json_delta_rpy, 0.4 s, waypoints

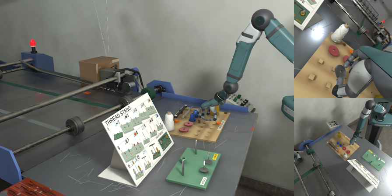R 409 -332 86, 0 -1 -100, 71 -71 0, 18, tips 17 23 107, 17 69 108, 6 44 65. Base. Camera 1010 1162 757, -17 -93 -32, -98 18 -2

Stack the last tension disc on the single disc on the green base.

{"arm": {"position": {"x": 38.3, "y": 102.0, "z": 4.5}, "rotation": {"roll": 0.2, "pitch": 0.0, "yaw": 12.2}, "grip": 0.15, "thumb": {"thumb_x": -0.2, "thumb_y": 1.8, "thumb_z": -1.1}, "index": {"index_x": 0.3, "index_y": -4.5, "index_z": -1.7}, "middle": {"middle_x": 0.0, "middle_y": 0.0, "middle_z": -0.1}}}
